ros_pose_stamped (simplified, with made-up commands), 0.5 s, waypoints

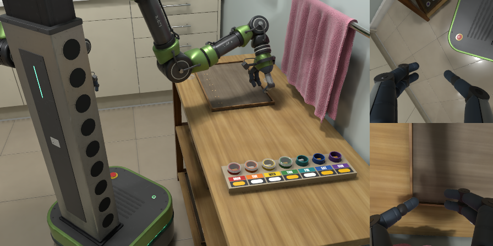R 434 -493 807, 1 1 -100, 56 83 1, 44, tips 0 -31 129, 12 30 130, -12 30 130. L 189 236 687, 34 5 -94, -93 -14 -34, 49, tips 0 34 146, 12 -33 147, -12 -33 147. Base. Camera -733 -982 1482, 67 49 -55, 58 -81 -3
right_pose: {position: {x: 0.4336, y: -0.4926, z: 0.8071}, orientation: {x: 0.292, y: 0.956, z: 0.007, w: 0.003}}
right_gripper: {position: 0.0438}
right_thumb: {thumb_x: 0.0000, thumb_y: -0.0310, thumb_z: 0.1295}
right_index: {index_x: 0.0115, index_y: 0.0298, index_z: 0.1304}
right_middle: {middle_x: -0.0115, middle_y: 0.0299, middle_z: 0.1304}
left_pose: {position: {x: 0.1888, y: 0.2363, z: 0.6873}, orientation: {x: -0.745, y: 0.644, z: -0.113, w: 0.132}}
left_gripper: {position: 0.0492}
left_thumb: {thumb_x: 0.0000, thumb_y: 0.0338, thumb_z: 0.1457}
left_index: {index_x: 0.0115, index_y: -0.0325, index_z: 0.1468}
left_middle: {middle_x: -0.0115, middle_y: -0.0325, middle_z: 0.1468}
base: {forward: 0.0000, left: 0.0000, turn_left: 0.000}

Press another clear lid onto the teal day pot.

right_pose: {position: {x: 0.5619, y: -0.4468, z: 0.7920}, orientation: {x: 0.278, y: 0.960, z: 0.012, w: 0.005}}
right_thumb: {thumb_x: 0.0000, thumb_y: -0.0312, thumb_z: 0.1297}
right_index: {index_x: 0.0115, index_y: 0.0293, index_z: 0.1306}
right_middle: {middle_x: -0.0115, middle_y: 0.0293, middle_z: 0.1306}
left_pose: {position: {x: 0.1884, y: 0.2361, z: 0.6877}, orientation: {x: -0.745, y: 0.645, z: -0.111, w: 0.126}}
left_gripper: {position: 0.0494}
left_thumb: {thumb_x: 0.0000, thumb_y: 0.0340, thumb_z: 0.1457}
left_index: {index_x: 0.0115, index_y: -0.0325, index_z: 0.1470}
left_middle: {middle_x: -0.0115, middle_y: -0.0325, middle_z: 0.1470}
